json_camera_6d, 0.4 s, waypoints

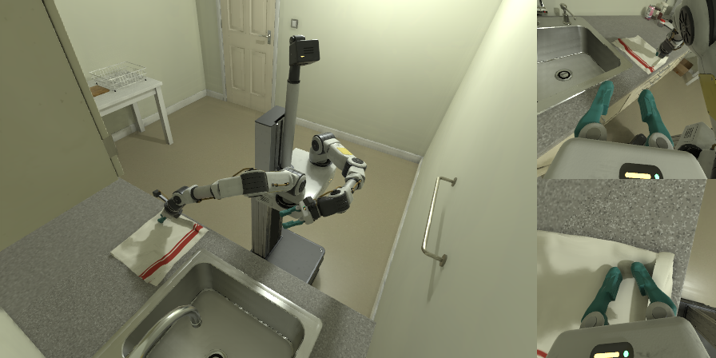R -459 167 1177, -64 52 57, 12 -66 74, 14. L 58 141 949, -94 33 10, -16 -68 72, 36. Camera 1837, 3 -76 -65
{"right": {"position": [-0.459, 0.167, 1.177], "rotation": [-0.760, -0.539, -0.364, 0.116, -0.663, 0.739], "gripper": 0.014}, "left": {"position": [0.058, 0.141, 0.949], "rotation": [-0.306, -0.661, -0.685, -0.155, -0.675, 0.721], "gripper": 0.036}}

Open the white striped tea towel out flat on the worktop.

{"right": {"position": [-0.458, 0.167, 1.182], "rotation": [-0.763, -0.531, -0.369, 0.108, -0.667, 0.737], "gripper": 0.014}, "left": {"position": [0.058, 0.141, 0.949], "rotation": [-0.315, -0.659, -0.683, -0.151, -0.676, 0.721], "gripper": 0.036}}
